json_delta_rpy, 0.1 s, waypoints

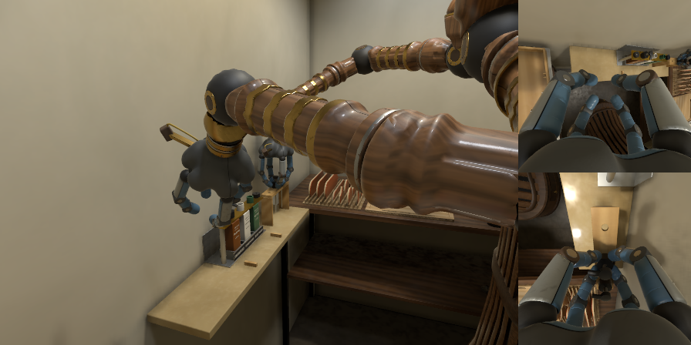R 697 -271 143, 4 0 -100, 71 -70 3, 25, tips 0 -21 179, 23 0 179, 0 24 179, -23 0 179. L 582 376 297, 46 -41 -79, 59 -52 61, 43, tips 0 31 179, 31 0 179, 0 -31 179, -31 0 179. Base. Camera 201 961 552, 40 -88 -27, -91 -41 -4

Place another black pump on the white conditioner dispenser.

{"right": {"position": {"x": -0.1, "y": -0.4, "z": 23.8}, "grip": 0.05, "thumb": {"thumb_x": 0.0, "thumb_y": 11.4, "thumb_z": -6.1}, "index": {"index_x": -15.1, "index_y": 0.1, "index_z": -8.2}, "middle": {"middle_x": 0.0, "middle_y": -17.2, "middle_z": -9.1}, "ring": {"ring_x": 15.1, "ring_y": 0.0, "ring_z": -8.2}}, "left": {"position": {"x": -0.2, "y": 0.2, "z": -0.7}, "thumb": {"thumb_x": 0.0, "thumb_y": 0.1, "thumb_z": 0.0}, "index": {"index_x": 0.3, "index_y": 0.1, "index_z": 0.1}, "middle": {"middle_x": 0.1, "middle_y": -0.3, "middle_z": 0.1}, "ring": {"ring_x": 0.3, "ring_y": -0.3, "ring_z": 0.0}}, "base": {"forward": 0.1, "left": 0.1, "turn_left": 0.0}}
